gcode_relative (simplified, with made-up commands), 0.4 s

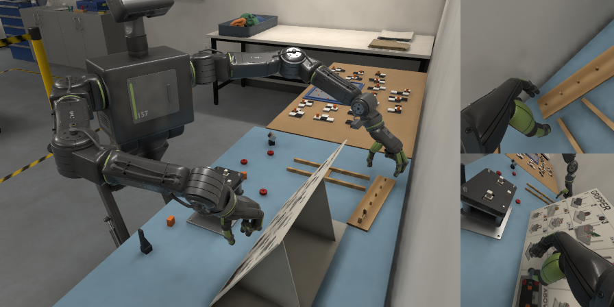R 575 -47 103, 0 0 -100, -10 99 0, 31, tips 15 24 125, 24 70 125, 6 69 125, -10 40 66, -21 39 59. L 585 562 51, 0 0 -100, -97 -24 0, 72, tips 15 -4 124, 24 -90 126, 6 -90 125, -10 -40 66, -21 -40 59. Base. Camera 1053 -429 673, -69 52 -50, 61 79 -2

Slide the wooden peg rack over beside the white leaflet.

T1 G91 G1 X0.0 Y0.0 Z0.0 A0.0 B0.0 C0.0 S30.8
T2 G91 G1 X6.5 Y5.3 Z-3.0 A-0.2 B0.1 C1.5 S71.8
